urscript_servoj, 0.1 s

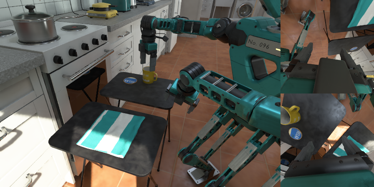R joints 26 83 -17 117 88 -101 29, 348 -402 794, 0 0 -100, 0 100 0, 94. L joints 79 13 -88 96 -83 66 -68, 357 -106 744, -21 -45 -87, 57 -78 27, 94. Torso joints 11. Camera 756 357 1160, -37 -76 -53, -90 43 1
servoj([0.4583, 1.4443, -0.3048, 2.0401, 1.5389, -1.7617, 0.5115]) # right
rq_move(0) # right
servoj([1.3804, 0.2354, -1.5289, 1.6837, -1.4546, 1.1533, -1.1906]) # left
rq_move(0) # left
set_torso([0.011])

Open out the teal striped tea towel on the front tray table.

servoj([0.4599, 1.4442, -0.3042, 2.0404, 1.5397, -1.7639, 0.5118]) # right
servoj([1.3473, 0.2757, -1.5999, 1.7131, -1.3650, 0.9055, -1.0061]) # left
set_torso([0.010])
